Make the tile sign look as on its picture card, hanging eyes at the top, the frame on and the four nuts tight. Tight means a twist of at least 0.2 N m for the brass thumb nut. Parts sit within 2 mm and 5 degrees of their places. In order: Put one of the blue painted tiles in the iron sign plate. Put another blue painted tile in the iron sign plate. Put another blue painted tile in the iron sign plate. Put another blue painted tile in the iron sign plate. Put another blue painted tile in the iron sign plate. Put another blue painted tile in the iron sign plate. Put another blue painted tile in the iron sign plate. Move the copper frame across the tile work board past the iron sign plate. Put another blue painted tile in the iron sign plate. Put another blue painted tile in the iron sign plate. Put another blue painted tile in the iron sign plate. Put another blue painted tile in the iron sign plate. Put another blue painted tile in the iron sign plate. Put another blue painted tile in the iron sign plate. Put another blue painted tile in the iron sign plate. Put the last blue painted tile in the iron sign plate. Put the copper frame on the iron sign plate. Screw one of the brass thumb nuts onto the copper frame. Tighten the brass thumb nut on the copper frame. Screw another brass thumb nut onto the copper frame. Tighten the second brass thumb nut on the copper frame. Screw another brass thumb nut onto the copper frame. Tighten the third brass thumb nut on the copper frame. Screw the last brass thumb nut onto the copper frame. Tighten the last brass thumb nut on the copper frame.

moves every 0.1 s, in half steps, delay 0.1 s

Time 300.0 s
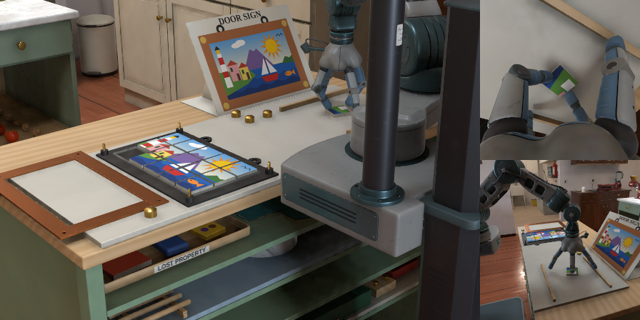C522 R559659739500600500594500533039t500469655i605500652m500527655r398500654e574553681

Rm500507503
R500498500t500491502m500513503r482500487
R500488500t500489501m500513501r493500494
R499478502r497500497
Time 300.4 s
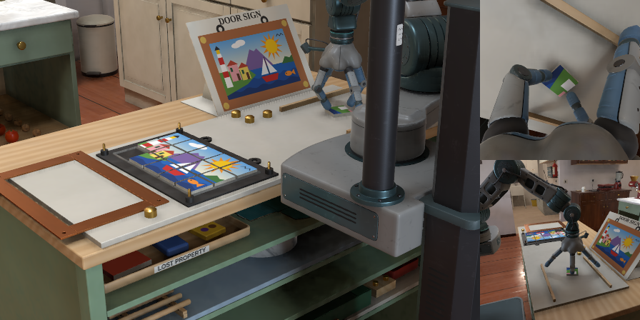C522 R559659739500600500594500534048t500466657i622500640m500533657r379500641e574553681

R497472501t500495500e505492489
R497476501r499500499e507496488
R500494500e503502497
R500514500r500500501
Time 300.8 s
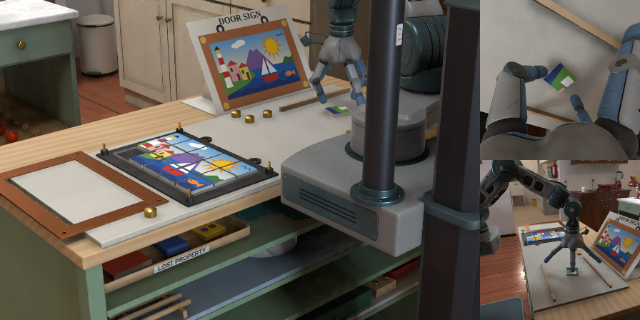C522 R559654739500600500594500534067t500457658i624500638m500543658r376500638e575552679

R499518502
hold
R500500500
hold
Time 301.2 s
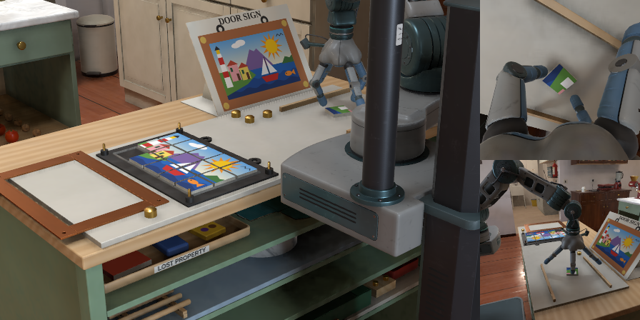C522 R559656739500600500594500533067t500457658i624500638m500543658r376500638e575553680

hold
R501520498t500503499m500497499
R501540498t500506498i498500501m500491498r501500501
R501542498t500502499i500500499m500497499r500500499
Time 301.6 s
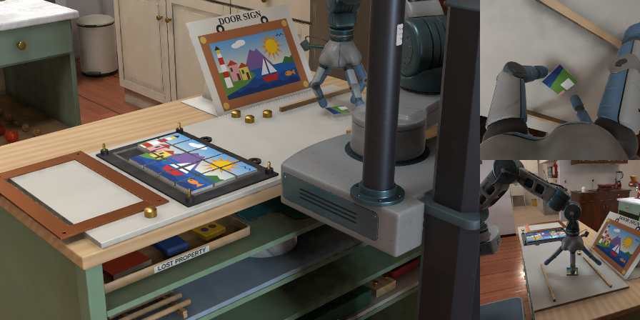C522 R559659739500600500594500533065t500458657i624500638m500542657r376500639e575553681

R500528500t500505499i498500502m500492498r501500501
R503514499t500500501i501500499m500499501r499500499
Rt500504500i498500502m500493499r503500503
Rt500508498i493500506m500488497r507500506
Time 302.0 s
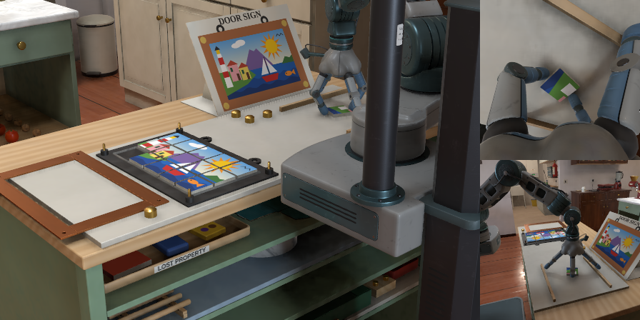C522 R559663739499600500594500534058t500461656i623500639m500538656r377500639e574556683

Rt500509498m500487497
Rt500508498i493500505m500489497r507500505
R504508500t500507499i493500505m500493498r507500505
R504504500i493500505r507500505
